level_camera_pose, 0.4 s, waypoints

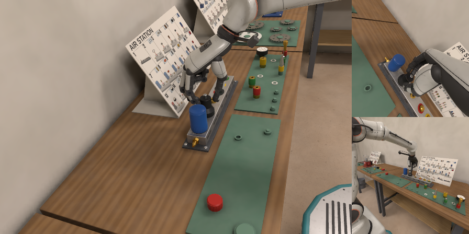R 30 500 779, 1 100 1, -100 1 -8, 38, tips 22 37 176, 33 96 178, 9 96 177, -14 57 94, -30 56 82. Base. Camera 598, -8 58 81, 99 13 0
R508625445501600501400501492038t500500500i500500500m500500500r500500500l500500500 B500500500

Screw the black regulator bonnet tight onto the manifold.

R507625445500600500414500449034t500503500i500498500m500497500l501499503
